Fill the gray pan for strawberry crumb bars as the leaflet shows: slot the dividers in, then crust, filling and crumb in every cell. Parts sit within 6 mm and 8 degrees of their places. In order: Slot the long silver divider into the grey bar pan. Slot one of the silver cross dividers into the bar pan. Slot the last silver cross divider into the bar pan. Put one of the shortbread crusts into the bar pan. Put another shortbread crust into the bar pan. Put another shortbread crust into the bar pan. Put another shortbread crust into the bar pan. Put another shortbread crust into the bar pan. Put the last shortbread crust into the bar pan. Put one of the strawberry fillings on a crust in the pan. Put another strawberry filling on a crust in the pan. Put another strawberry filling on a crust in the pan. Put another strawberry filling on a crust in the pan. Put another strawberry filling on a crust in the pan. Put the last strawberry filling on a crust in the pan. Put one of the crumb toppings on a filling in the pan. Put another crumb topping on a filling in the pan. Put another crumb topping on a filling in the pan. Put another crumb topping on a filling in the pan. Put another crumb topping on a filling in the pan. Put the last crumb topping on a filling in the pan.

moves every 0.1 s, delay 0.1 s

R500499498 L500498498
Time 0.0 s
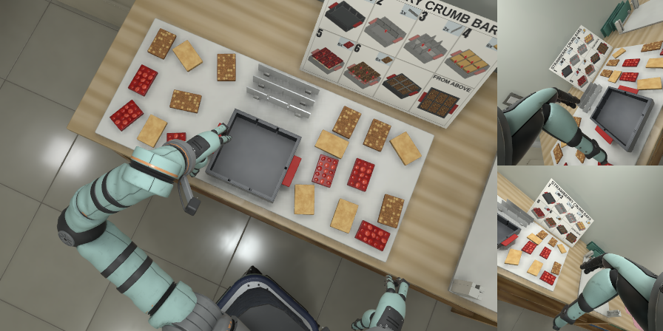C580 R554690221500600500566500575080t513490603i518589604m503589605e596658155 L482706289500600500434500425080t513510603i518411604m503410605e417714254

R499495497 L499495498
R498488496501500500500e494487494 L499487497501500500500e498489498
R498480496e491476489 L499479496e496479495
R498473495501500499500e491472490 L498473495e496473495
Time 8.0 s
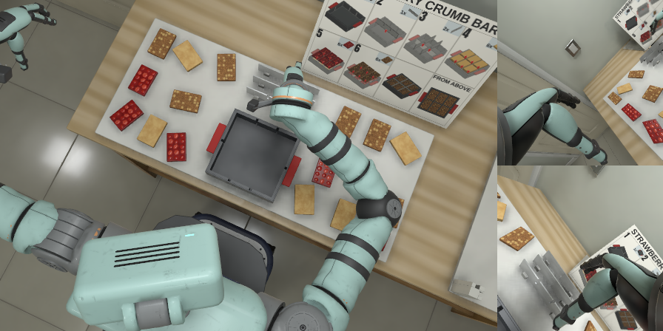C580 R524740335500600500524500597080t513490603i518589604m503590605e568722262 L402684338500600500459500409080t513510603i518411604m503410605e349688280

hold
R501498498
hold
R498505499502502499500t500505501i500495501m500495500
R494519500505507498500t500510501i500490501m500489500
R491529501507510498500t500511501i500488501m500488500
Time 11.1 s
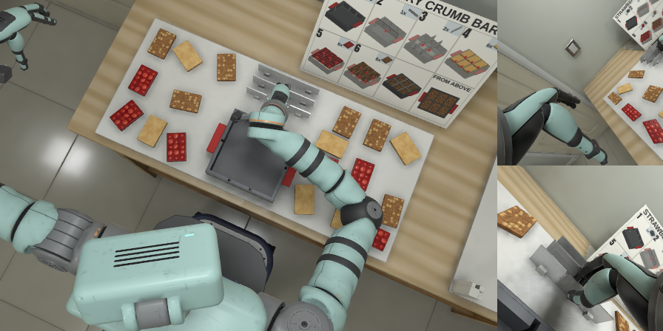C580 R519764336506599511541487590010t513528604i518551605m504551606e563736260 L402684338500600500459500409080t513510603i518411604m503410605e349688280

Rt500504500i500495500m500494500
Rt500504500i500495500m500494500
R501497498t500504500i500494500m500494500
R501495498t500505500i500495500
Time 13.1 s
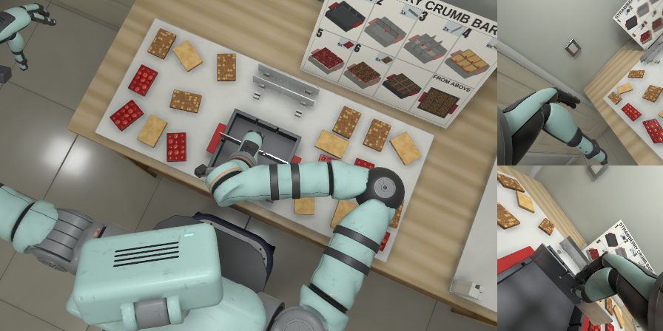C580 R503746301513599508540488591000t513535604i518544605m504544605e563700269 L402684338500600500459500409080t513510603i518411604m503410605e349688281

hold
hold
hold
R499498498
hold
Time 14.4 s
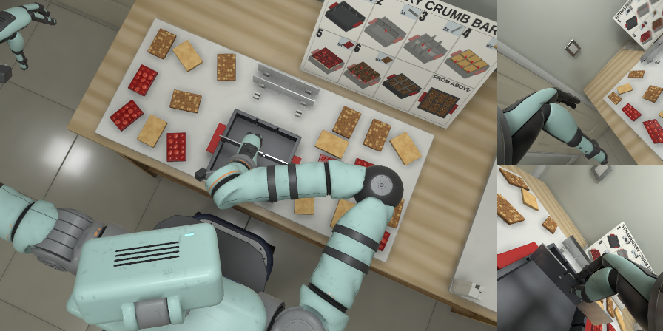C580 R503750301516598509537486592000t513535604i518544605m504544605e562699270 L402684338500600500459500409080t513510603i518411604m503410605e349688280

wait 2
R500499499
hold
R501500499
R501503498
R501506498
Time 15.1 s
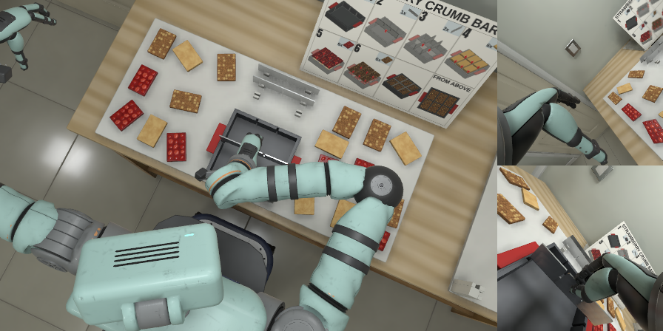C580 R503751301516598509537486592000t513535604i518544605m504544605e562700270 L402684338500600500459500409080t513510603i518411604m503410605e349688281

R500507499
R500505499
hold
hold
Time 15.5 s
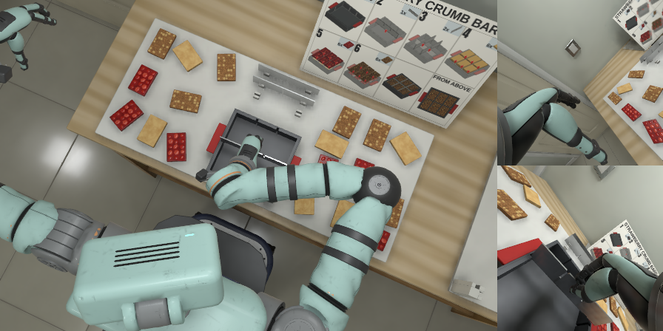C580 R503754301516598509537486592000t513535604i518544605m504544605e562703270 L402684338500600500459500409080t513510603i518411604m503410605e349688280

hold
hold
hold
R502498499500500499500i498478488m500486491
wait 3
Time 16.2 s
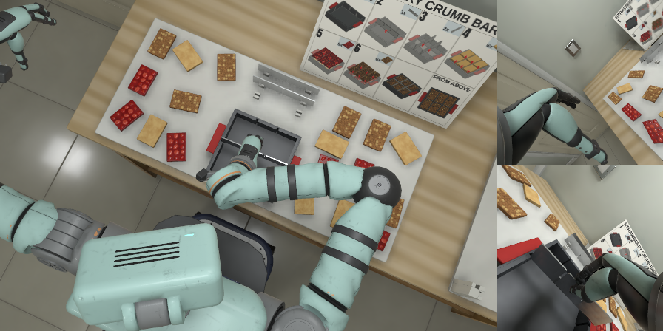C580 R504753301517598509537485592000t513534604i518544605m505544605e562702270 L402684338500600500459500409080t513510603i518411604m503410605e349688280

R500500498501500502500
R500501498502500503500
R501501498502500503500
R501501498502500504500
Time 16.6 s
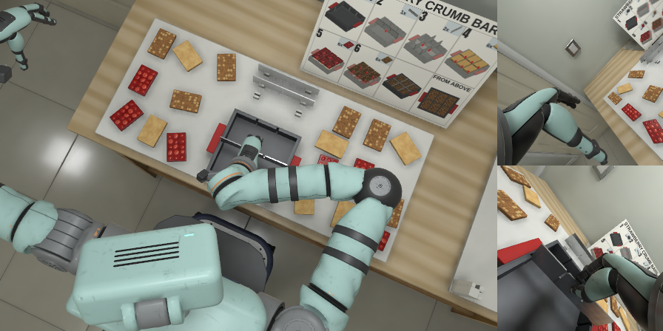C580 R504754301513599511537485592000t513534604i518544605m505543605e563704269 L402684338500600500459500409080t513510603i518411604m503410605e349688280

R501502498502500504500
R501502498502500503500
R500501498
R500500498501500501500
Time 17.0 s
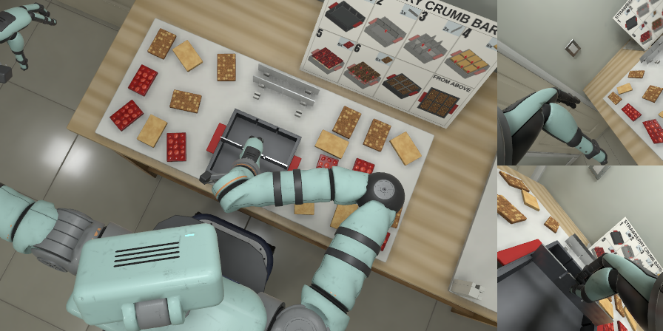C580 R504756301509599513538484591000t513534604i518544605m505544605e565707268 L402684338500600500459500409080t513510603i518411604m503410605e349688281

hold
hold
R501503498500500501500
R501508498
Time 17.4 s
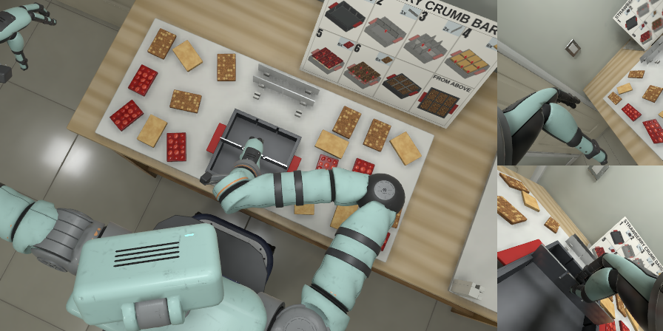C580 R504756301508599514538484591000t513534604i518543605m505544605e565709267 L402684338500600500459500409080t513510603i518411604m503410605e349688280

R501510498e502516497
R501511498e501516497
R500509498
R500506499
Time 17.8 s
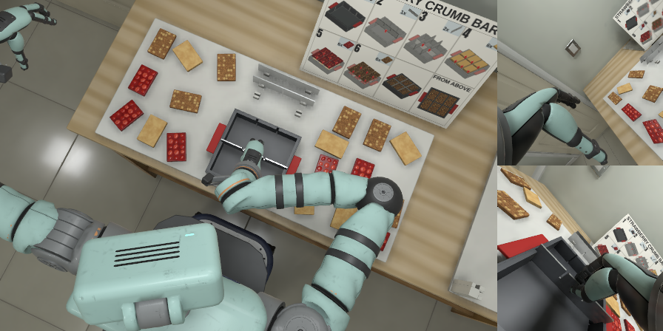C580 R504762301508599514538484591000t513535604i518544605m505544605e566714266 L402684338500600500459500409080t513510603i518411604m503410605e349688280

R500503498
hold
Rt504531481m500485490
hold
R501500498t503524487i498483491m500488493
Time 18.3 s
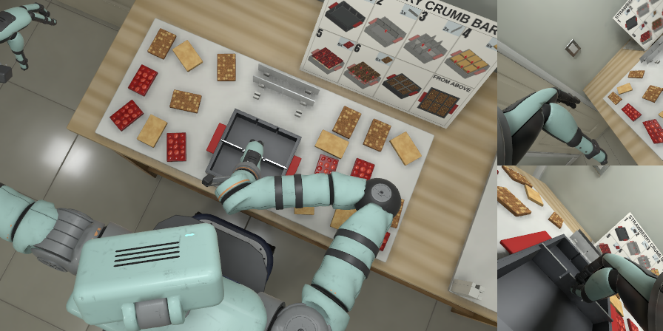C580 R504763301507599514538484591000t513535603i518544605m503544605e566715266 L402684338500600500459500409080t513510603i518411604m503410605e349688280

R501499498t501509497i500494498m500496498
Rt500499500i500501500m501500500
Rt500499500m501501500
R500498499t500498500i499501500m500502500
R500497499t500498500i499502500m501502500
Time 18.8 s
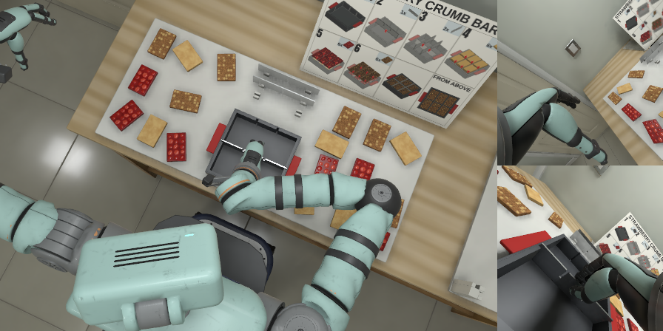C580 R504762300507599514538485591001t513532604i518546606m504546606e566715266 L402684338500600500459500409080t513510603i518411604m503410605e349688280

R501495499t500495500i500506500m501506500
R501487498t500492500i500508499m500507499
R500480499t500494500
R501480501i500503500m499503500
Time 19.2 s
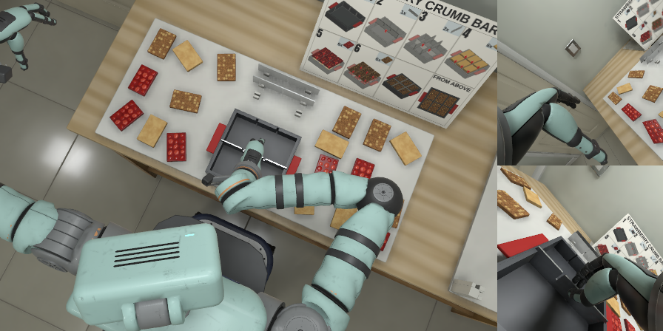C580 R504757301507599514538484591015t513525604i518554605m504553605e566711267 L402684338500600500459500409080t513510603i518411604m503410605e349688280

R504484505
R511491518
R519496532500500501500
R526498542500501501500
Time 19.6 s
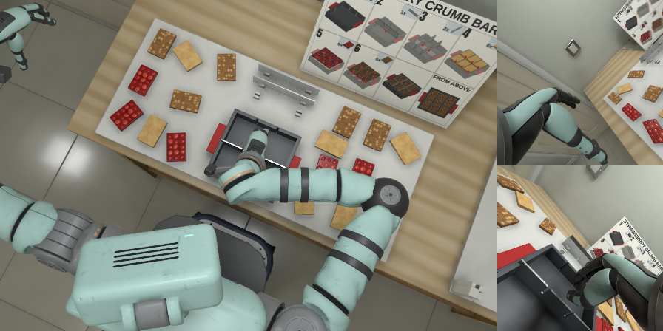C580 R508754309507599513538485591016t513525604i518554605m504554605e569711264 L402684338500600500459500409080t513510603i518411604m503410605e349688280

R529499548500501501500
R529499551500501501500
R529498550500501501500
R527499545
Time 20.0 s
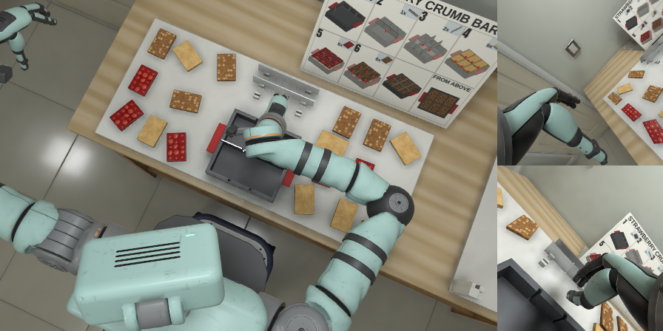C580 R520754331506599511540488591016t513525604i518554605m504554605e571714263 L402684338500600500459500409080t513510603i518411604m503410605e349688280

R523499538501500501500
R515501524
R507502510
R503501502
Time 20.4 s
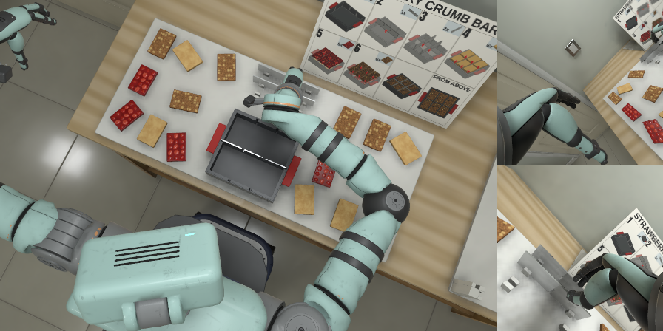C580 R527755343505599511540488591016t513525604i518554605m504554605e569715264 L402684338500600500459500409080t513510603i518411604m503410605e349688280

hold
hold
hold
R500510497
R500520496
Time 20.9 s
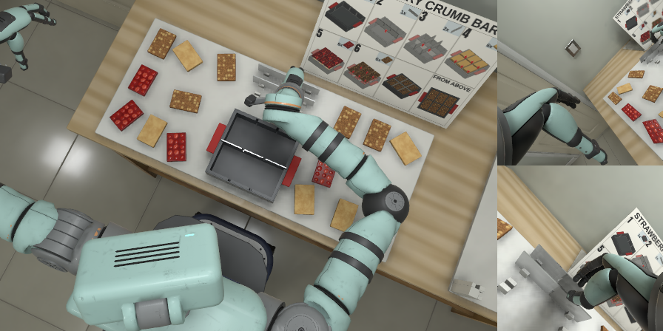C580 R527757343505599511540488591016t513525604i518554605m504554605e569716263 L402684338500600500459500409080t513510603i518411604m503410605e349688280

R500519497
R500513498
R500506498
hold
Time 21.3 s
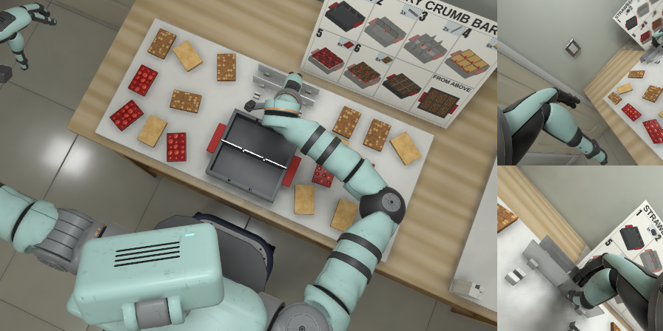C580 R527764342505599511540488591016t513525604i518554605m504554605e569720263 L402684338500600500459500409080t513510603i518411604m503410605e349688280

hold
R501498499500501500500t499503501i500495500m500495500 Lt500495501i500505501m500506500
Lt500489501i500511501m500511500
Rt500504500i500494500m500495500 Lt500489501i500512501m500512500
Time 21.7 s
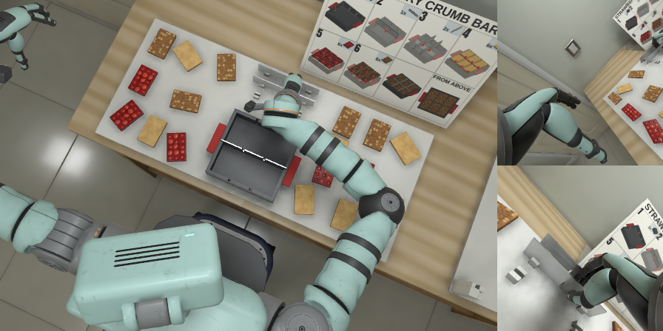C580 R527764342505599511541488590010t512527605i518550606m504550605e569720263 L402684338500600500459500409071t513503605i518420606m503418605e349688280

Rt500505500i500494500m500495500 Lt500488500i500511500m500512500
Rt500505500i500494500m500495500 Lt500489500i500511500m500512500e501503504
Rt500505500i500494500m500494500 Lt500488500i500511500m500512500e502508508
Rt500505500 Lt500488500i500511500m500512500e503508509
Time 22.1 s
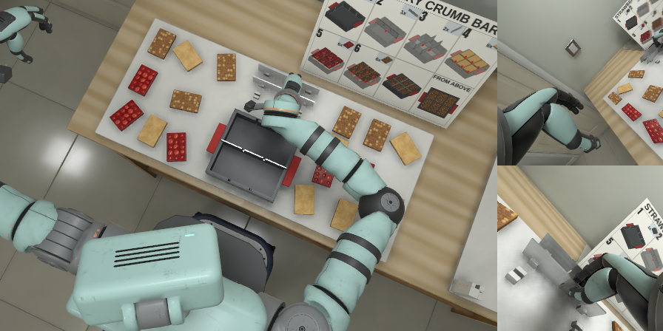C580 R527763342505599511541488590001t513531605i518545606m504545606e569720263 L402684338500600500459500409043t513489605i518433606m504433605e349689282

Rt501507498i499494498m500498499 Lt500489500i500512500m500512500e503508509
Rt502520491i498486494m500494496 Lt500490500i500511500m500511500e504509511
Rt504532481i498479488m500490493 Lt500491500i500506500m500505500e505511513
Rt505535478i497478487m501489493 L504501498t500496500i500504500m500504500
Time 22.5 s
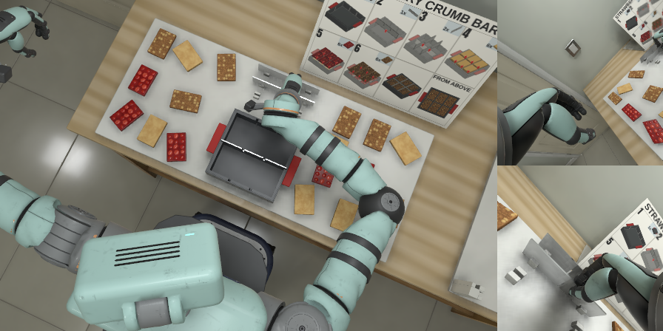C580 R527764342505599511541488590000t513532604i519542605m503543605e569720263 L402684338500600500459500409022t513479605i518444606m504444605e351694287

Rt505537478i496477486m502488493 L514507500i500503499e503505507
R500497498i497475486 L528515501501500500500t501492498i500507498m500504499
R500494498t506535479 L545524503t500499500i500500499m500501500
R501490498m503487493 L554529504502500499500i500498501m500499500e507486507
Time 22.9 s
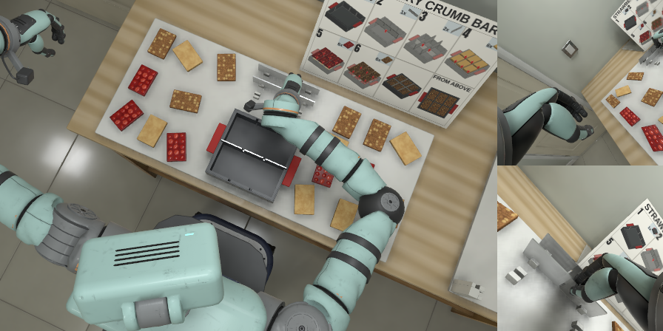C580 R527763342505599511541488590000t512534604i518542606m502543605e569720263 L414692339500600500459500409012t513473604i518449604m504447605e353692289

R501485498 L552528504i500497501e510480508
R500482498 L547526504502501498500t500501500m500499500e514496520
R499475498500499500500 L548527505502501497500e526522541
R499463498500497500500 L558531506502501498500e538534553
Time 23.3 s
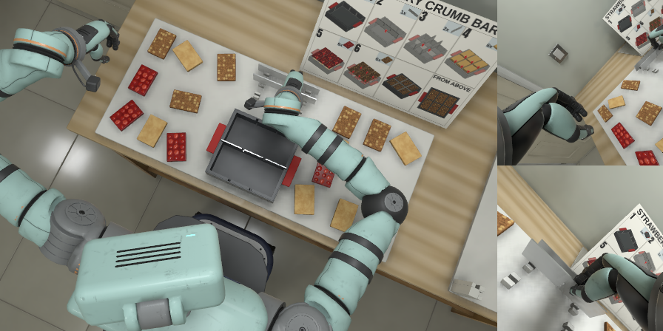C580 R527753342505599511540488591000t512534604i518542606m503543605e570715263 L439706342501600503459503409017t513475604i518446605m504446605e360691299

R498463491499490499500 L564534507502500498500e548533551
R494474480499480498500 L566534506503500498500e554532544
R491486470499471497500 L566534504e556533536
R488494464499464496500 L565534504503501498500e558534528
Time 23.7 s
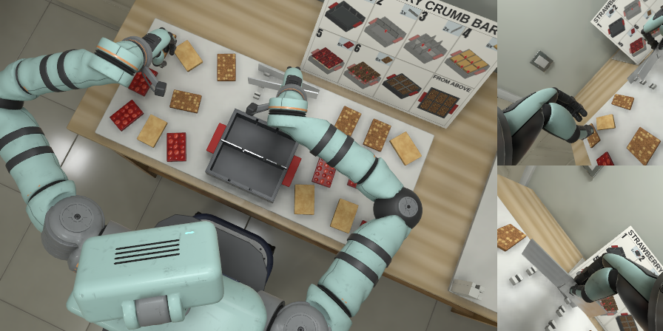C580 R524744335505599512513488598000t512534604i518542606m503543605e577710258 L463720346502600505459505409017t513476604i518446605m504446605e383704319

R487498461500461496500 L564534505503501498500e558534520
R486499461501460496500 L563535505503500498500e559534513
R486499462501460496500 L563536506
R486499462501460497500 L563537506502500498500
